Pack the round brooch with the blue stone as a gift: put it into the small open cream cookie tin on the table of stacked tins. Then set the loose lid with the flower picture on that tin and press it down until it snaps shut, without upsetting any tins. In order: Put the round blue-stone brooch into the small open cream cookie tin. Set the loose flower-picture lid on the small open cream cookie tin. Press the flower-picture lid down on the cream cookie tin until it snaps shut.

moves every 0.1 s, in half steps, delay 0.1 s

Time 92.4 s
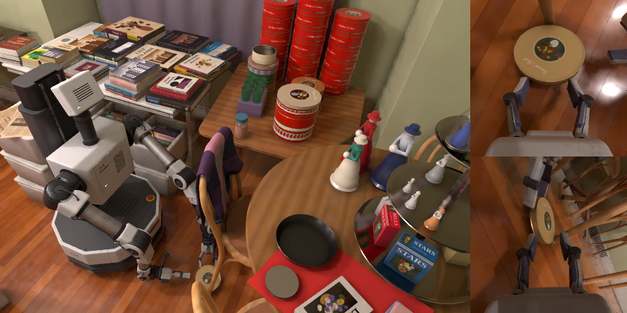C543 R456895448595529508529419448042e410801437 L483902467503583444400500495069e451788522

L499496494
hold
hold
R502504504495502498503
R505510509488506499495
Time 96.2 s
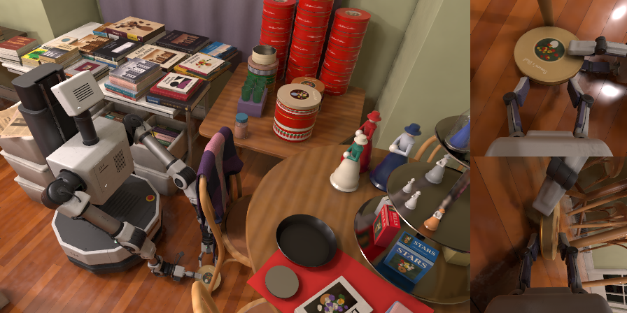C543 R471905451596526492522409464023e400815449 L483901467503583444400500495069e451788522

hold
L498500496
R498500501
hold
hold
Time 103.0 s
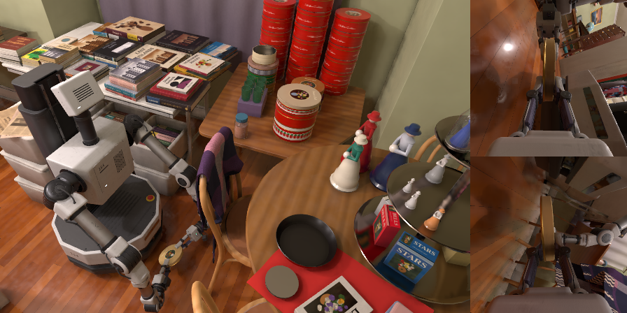C543 R432879454514510599459410515016e404799416 L443878478434516427458411519017e452798534

hold
hold
hold
R497498490
R495496473
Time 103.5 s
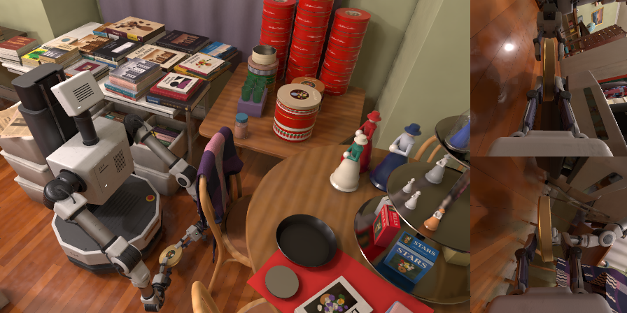C543 R432879454514511598460410516044e404798416 L443878478434516426458411518017e452797534

R491490451499502503500
R485486431498504505500
R479482428499508512505
R474480439500514522500
R472478454499518530505 L496496502499498503500
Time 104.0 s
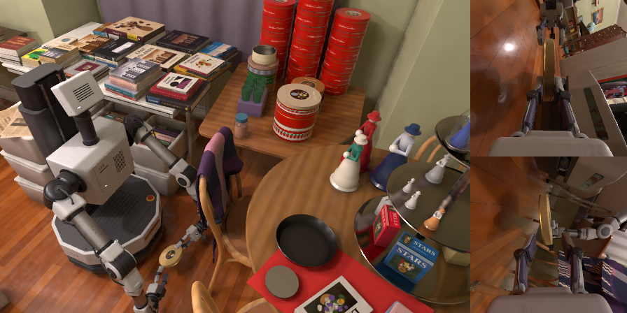C543 R428876439518513598467407518049e401796408 L443878478434517426458411518017e452797534

R472478463497520529500 L495494503498494505500
R474478466496522527504 L489490505498486510500
R473476464494522528500 L486486507498480514500
R474476466494520528500 L480484510497476517500
R476478470492518524500 L479482511496474518500
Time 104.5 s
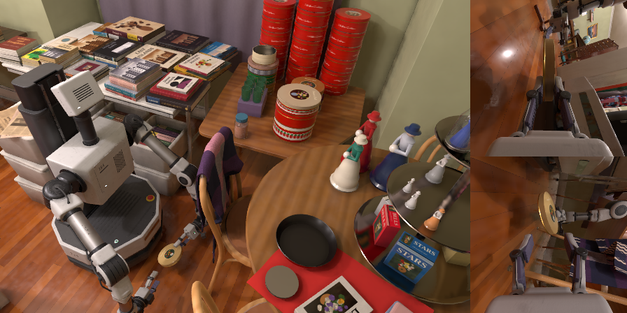C543 R420870429534524591499403526056e399780393 L440876479444510418464408514017e454795534

R479484477494516519504 L477480512497472520500
R486488485496510513500 L477480512497474520500
R492492493497506508500 L477482512497474520500
R498494496499502503500 L480484510497476515500
L484488508497480513500
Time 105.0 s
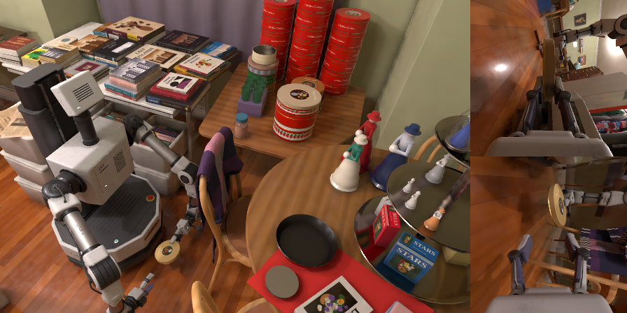C543 R417867425539531587512405529060e396772388 L435871482465500406477403509017e455793534

L489490505498488510500
L493494504498494505500
hold
hold
L500498500
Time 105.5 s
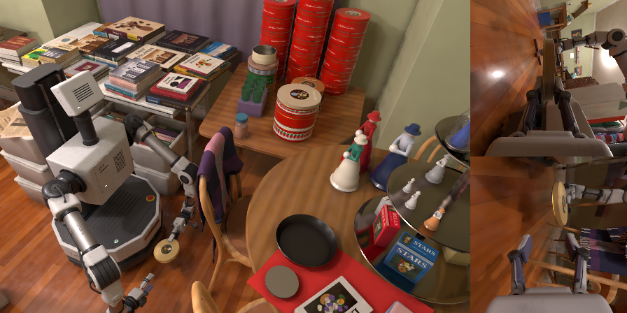C543 R417868425539531587512405529060e396773388 L433870483471498404481402508017e455793534

hold
R499496503 L500496500
R499490503e501496502 L500490500e500494500
R500482500e501486502 L500482500e498486501
R500474500e501478502 L498474501e498478501
R500466500e501472502 L498468501e498470501
R500458500e501462502 L500458500e500462500
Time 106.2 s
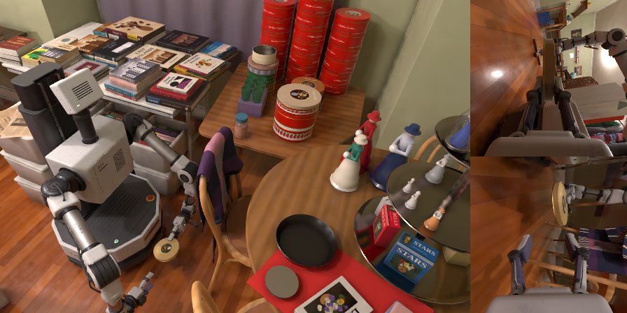C543 R417864425539531587512405529060e396769388 L433867483471498404481402508017e455790534

R500450500e500456500 L500450500e502454499
R498444501e501448497 L500446500e504450498
R500448500e501452497 L500448500e502452499
R500454500e501458502 L500454500e500458500
R498458501e501464502 L499458503e498462501
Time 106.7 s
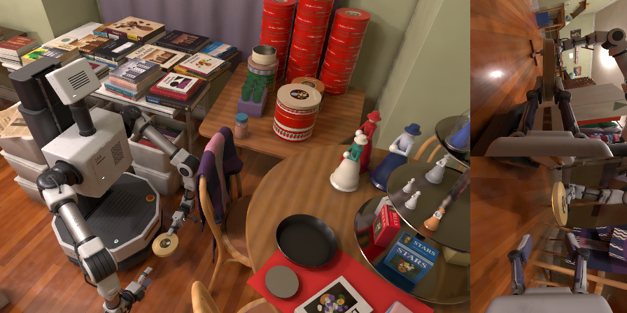C543 R417852425539531587512405529060e396757387 L433854482471498404480402508017e456777534

R500456500e501460502 L499456503e498460501
R500456500e501460502 L500456500e500458500
R501458502e501462502 L500458500e498462501
R499456503e501460502 L500456500e500460500
R498456501e501462502 L500456500e498460501
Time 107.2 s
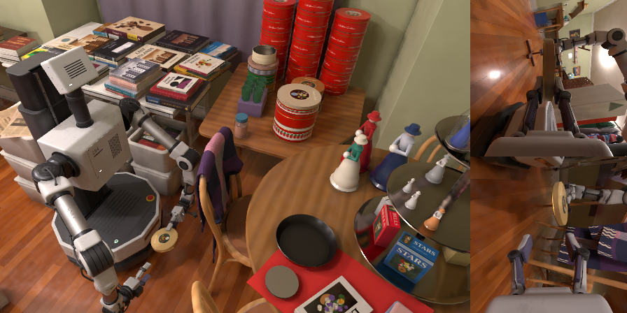C543 R417841425539531587512405529060e396746387 L433843482471498404480402508017e456766534

R500454500e501458502 L500454500e498458501
R500452500e501458502 L499454503e500458500
R501454502e501458502 L499454503e500458500
R498456501e501462502 L500456500e498460501
R498456501e501460502 L500456500e498460501
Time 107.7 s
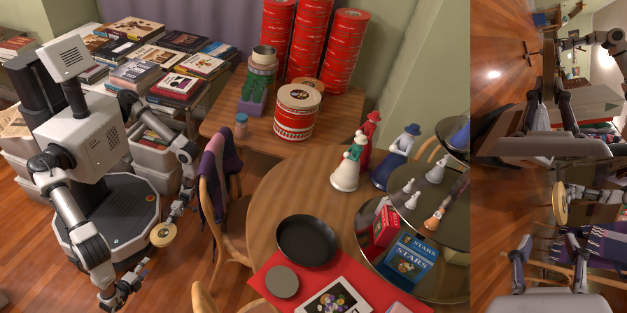C543 R417829425539531587512405529060e396734387 L433832483471498404480402508017e456755534

R498456501e501460502 L498456501e498460501
R501456502e501460502 L499456503e500458500
R501456502e501462502 L500458500e498460501
R500454500e501460502 L500456500e498460501
R498452501e501458502 L498452501e500456500
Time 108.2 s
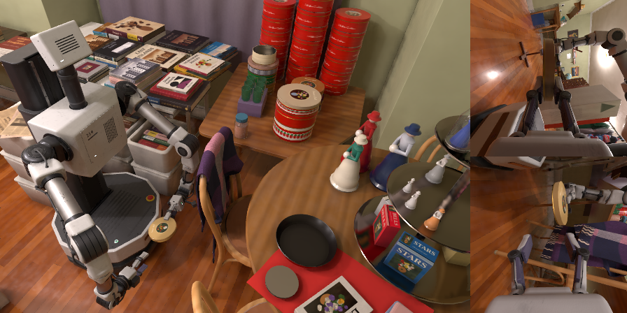C543 R417817425539531587512405529060e396721387 L433820482471498404481402508017e456741534

R498454501e501458502 L499452503e500456500
R498454501e501458502 L501454502e500458500
R501454502e501458502 L500456500e498460501
R501456502e501460502 L498456501e498460501
R498458501e501462502 L498458501e498460501
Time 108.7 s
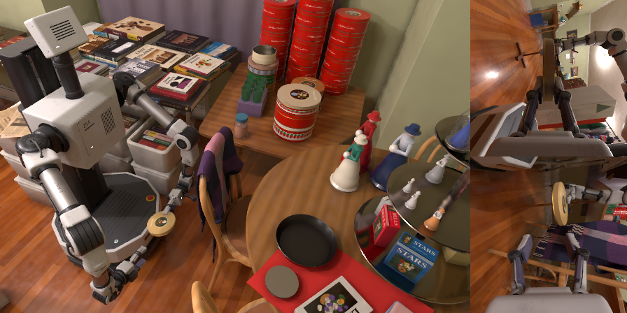C543 R417806425539531587512405529060e396711387 L433809482471498404481402508017e456732534

R498456501e501460502 L501456502e498460501
R498456501e501460502 L501456502e498460501
R501460502e502466504 L498462501e496464502
R501468502e502474508 L498470501e493472504
R501476502e501482506 L498476501e495480503
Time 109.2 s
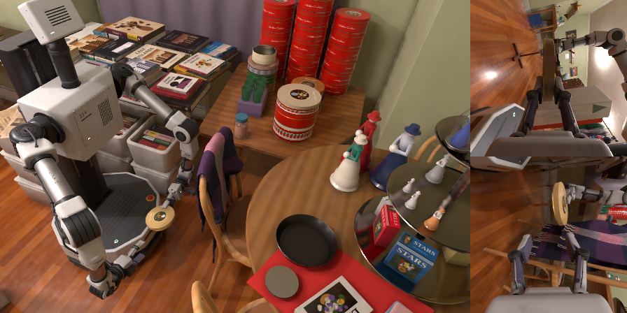C543 R417795425539531587512405529060e396699387 L433798482471498404481402508017e455720534

R498486501 L499486503
hold
hold
hold
hold
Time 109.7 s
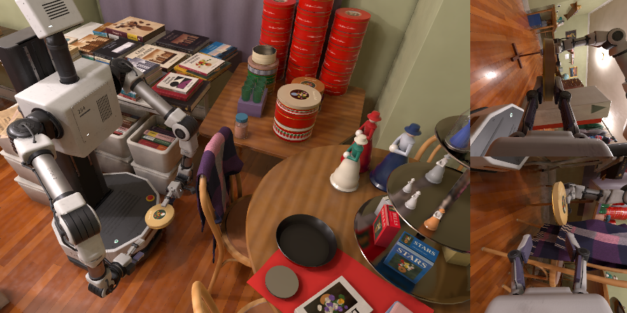C543 R417793425539531587512405529060e396698388 L433795483471498404481402508017e455718534

R499494503 L500494500
R499486503e502492504 L500486500e498490501
R501476502e502482504 L498476501e498480501
R500468500e502474504 L499468503e498472501
R498462501e501466502 L499462503e498466501
R498452501e501458502 L501454502e500456500
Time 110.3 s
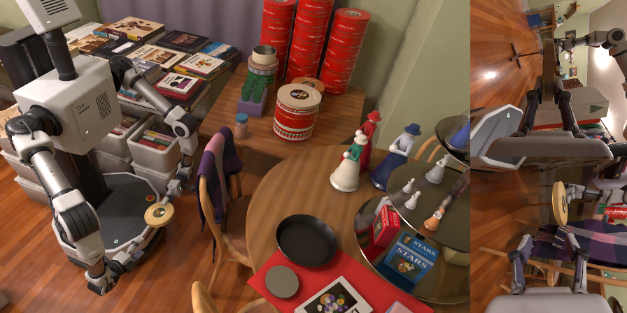C543 R417789425539531587512405529060e396694388 L433791482471498404481402508017e455714534

R499444503e502450499 L498446501e502450499
R499442503e501446497 L498442501e505446497
R500448500e502452499 L498448501e504452498
R500454500e501458502 L501454502e500458500
R499456503e501462502 L499456503e498460501
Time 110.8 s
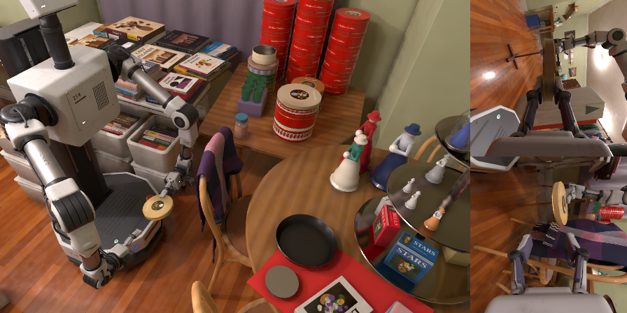C543 R417775425539531587512405529060e396680387 L433778482471498404480402508017e456701534

R499454503e501460502 L499454503e500458500
R498456501e501462502 L498456501e500460500
R498458501e501464502 L500458500e498462501
R499456503e501462502 L500456500e498460501
R499456503e502462504 L499456503e498460501
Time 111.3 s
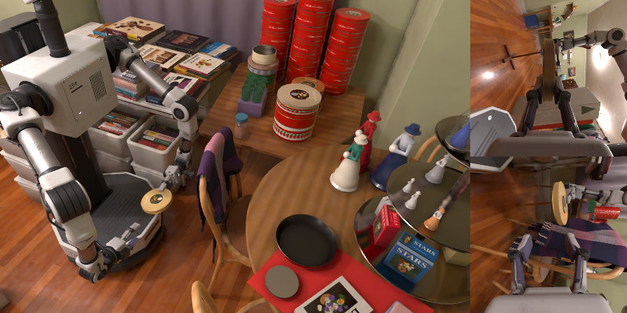C543 R417764425539531587512405529060e396669387 L433767482471498404481402508017e456690534

R499454503e501460502 L499456503e498458501
R498452501e501458502 L499454503e500458500
R500456500e501460502 L500456500e500458500
R501454502e501460502 L500454500e500458500
R499458503e502462504 L498458501e498462501
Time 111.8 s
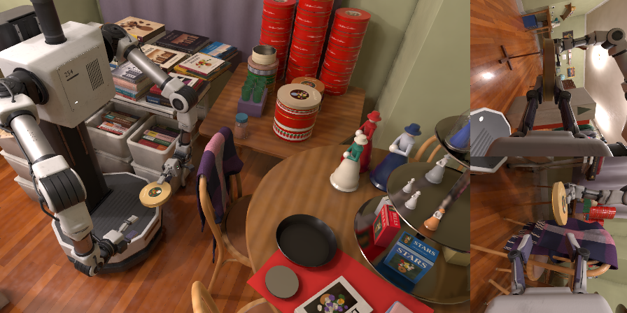C543 R417752424539531587512405529060e396655387 L433754482471498404480402508017e456676534

R499456503e501460502 L499456503e498460501
R499456503e501462502 L499456503e498460501
R499452503e501458502 L499454503e500456500
R498452501e501458502 L499452503e500456500
R498454501e501460502 L499454503e498458501
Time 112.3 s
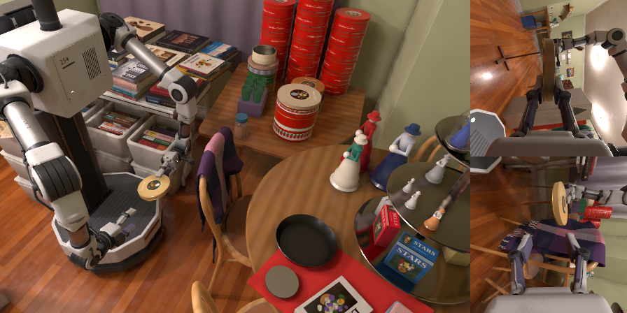C543 R417741425539531587512405529060e396646387 L433744482471498404481402508017e456667534

R498454501e502460504 L498454501e498458501
R499452503e502458504 L498454501e498456501
R499454503e502460504 L499454503e498458501
R499460503e503466505 L499460503e496464502
R499470503e501476506 L499470503e495472503
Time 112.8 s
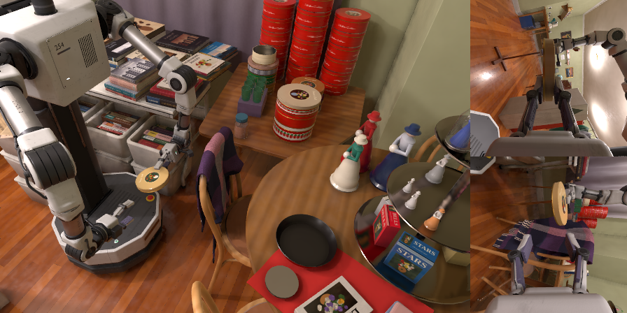C543 R417728425539531587512405529060e396633387 L433731482471498404481402508017e455653534

R501478502e503484505 L498478501e496482502
R499488503
hold
L499496503
hold
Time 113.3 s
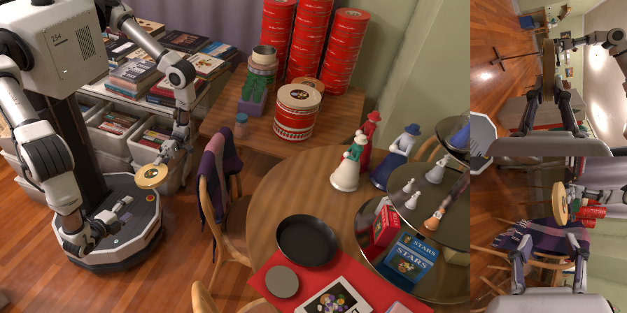C543 R417725425539531587512405529060e396630388 L433728482471498404481402508017e455651534

hold
hold
E509498
E530492
E562483
E595474
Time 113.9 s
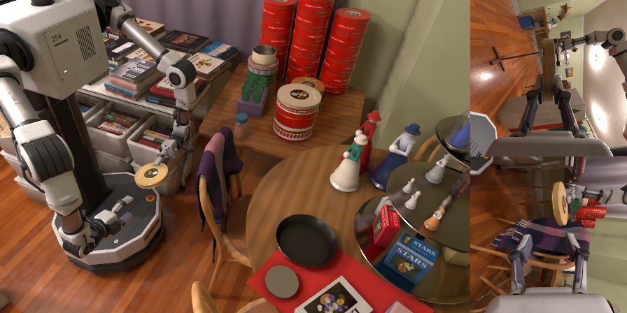C543 R417725425539531587512405529060e396630388 L433728482471498404481402508017e455651534

E623467
E642462
E648460
E642462
E624467
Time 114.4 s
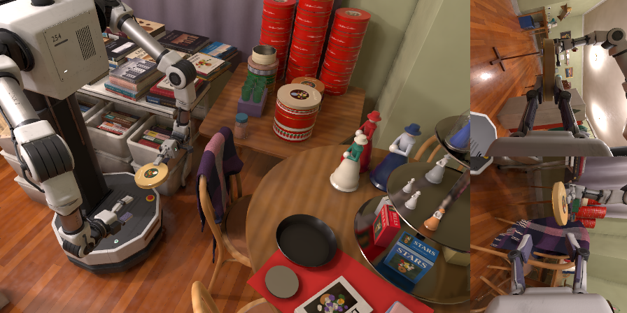C543 R417725425539531587512405529060e396630388 L433728482471498404481402508017e455651534

E596474
E561484
hold
hold
hold
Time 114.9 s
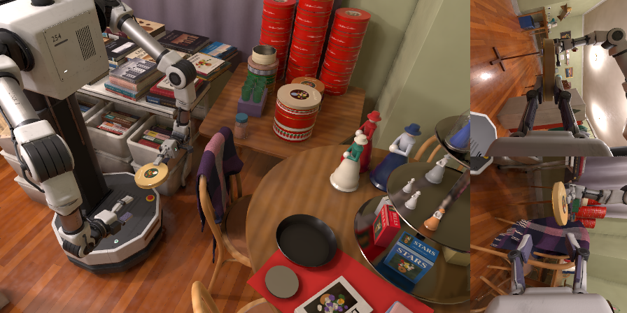C543 R417725425539531587512405529060e396630388 L433728482471498404481402508017e455651534

hold
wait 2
L507484511500494503500
L515468523503490505500
L526446538506486508500
L534430547509482511500
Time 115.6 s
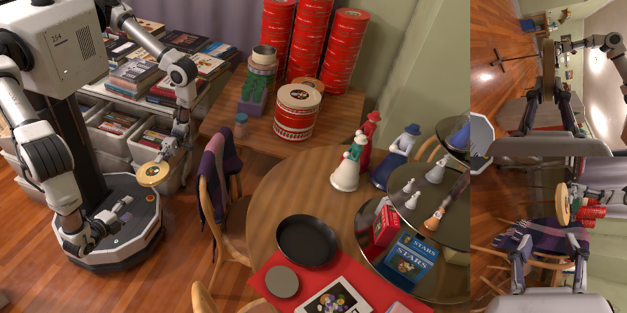C543 R417725425539531587512405529060e396630388 L435725484475499403482402506017e457647535

L539418553510476513500
L540414558510474513500
L545414561508472512500
L547416563507472511500
L547422568505470509500
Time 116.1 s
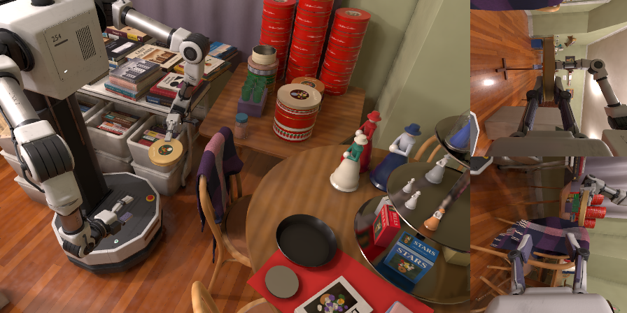C543 R417725425539531587512405528060e396630388 L445705498497508400493401492017e469626545

L548426574504468508500
L540426580499466507500
L532426580496466505500
L542430574493464502500
L557438566494464498500
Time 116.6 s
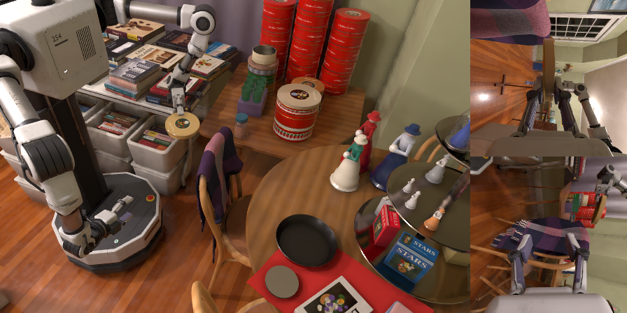C543 R417725425539531587512405529060e396630388 L457683519528512405503401489017e475605578

L565456563497464497500
L566470561502462501500
L561480561505462504500
L555484562506462505500
L551486564506462508500
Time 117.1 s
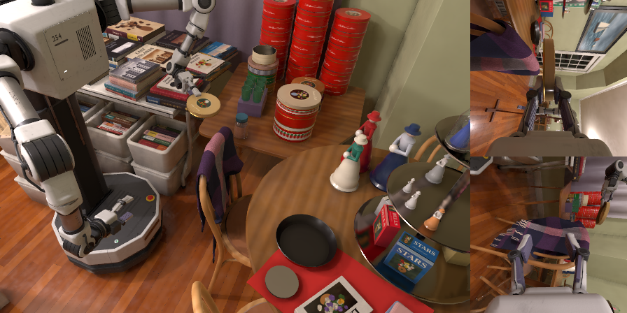C543 R417725425539531587512405529060e396630388 L473674536557513419508401490017e470596600

L550486565508462509500
L550482568506462508500
L550478571506462505500
L550476574505460504500
L552474578503460503500
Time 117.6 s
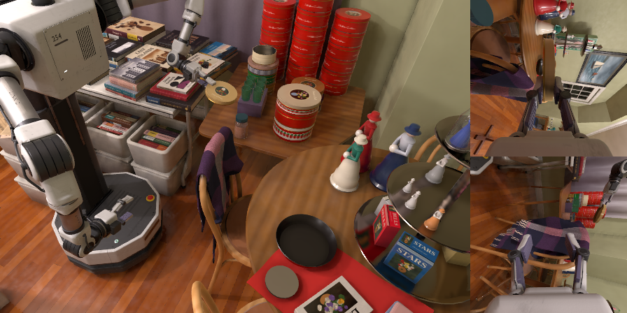C543 R417725425539531587512405529060e396630388 L487670553580521444518402489017e460589619

L551476582502460501500
L550478587503462500500
L549482591501460498500
L548486592501460498500
L548490595501460498500
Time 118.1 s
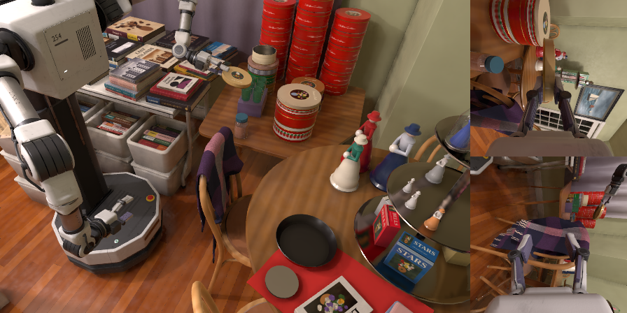C543 R417725425539531587512405529060e396630388 L499666573593523472522403494017e449589634

L547492600501460498500
R498498499 L547496605503460497500
L545498608503462497500
L543500607501462498500
L542502609501464498500
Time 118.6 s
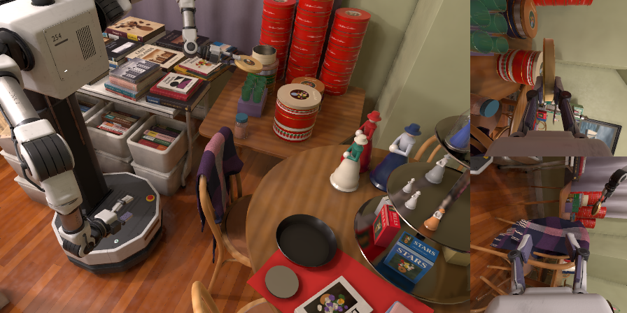C543 R417725425539531587512405529060e396630388 L512665599597522505522403501017e441591642

L540500607501464498500
L539500609501464498500
L539498606501466498500
L540498607501466498500
L540496604501466498500
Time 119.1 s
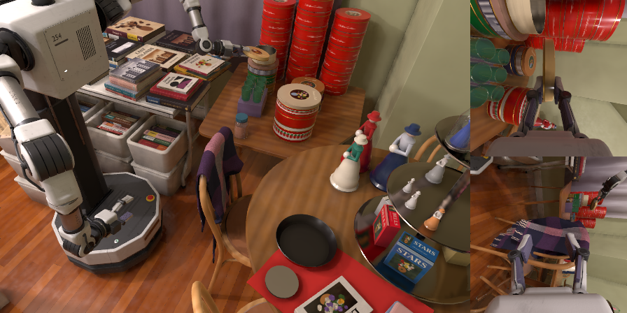C543 R417725425539531587512405529060e396630388 L524667630590522537520402508017e442591641

L542494603503466500500
L535498595503468500500
L530502583500470500500
L521502562500478500500
L515498538500486500500
